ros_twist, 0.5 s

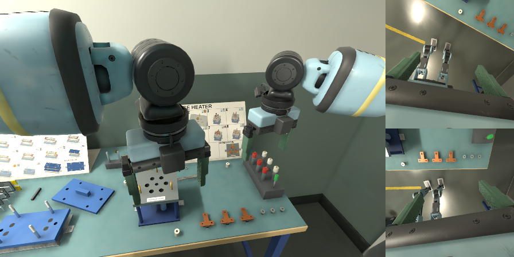R 424 -343 342, 0 -1 -100, 1 -100 1, 110. L 359 -71 378, 0 0 -100, 0 -100 0, 110. Base. Head -20 31. Camera 130 -31 641, 80 -29 -52, -34 -94 0

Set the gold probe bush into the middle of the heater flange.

right_twist: {linear: {x: 0.000, y: 0.000, z: 0.000}, angular: {x: 0.00, y: 0.00, z: 0.00}}
right_gripper: {position: 0.110}
left_twist: {linear: {x: 0.000, y: 0.000, z: 0.000}, angular: {x: 0.00, y: 0.00, z: 0.00}}
left_gripper: {position: 0.110}
cmd_vel: {linear: {x: 0.046, y: 0.016}, angular: {z: -0.082}}
head: {pan: 0.00, tilt: 0.00}
